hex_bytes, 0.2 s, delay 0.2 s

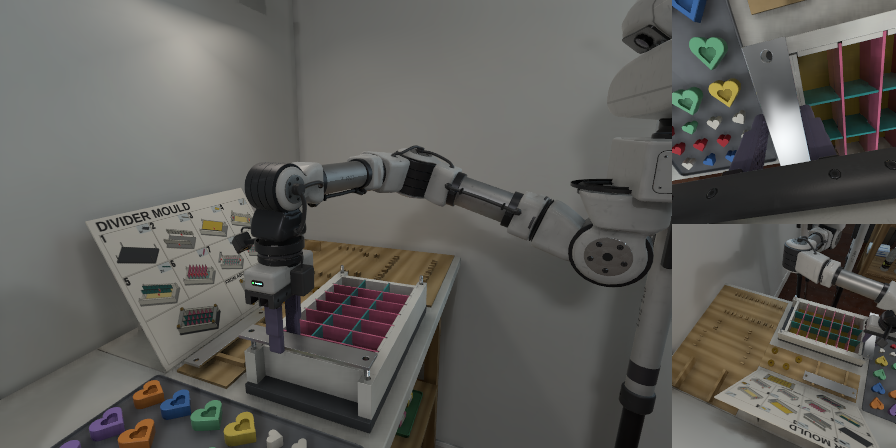R -83 291 492, 0 100 0, 42 0 91, 35. Base. Camera 397, -1 24 97, 100 3 0

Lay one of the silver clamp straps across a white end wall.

7FE803823800800800FFB800800800
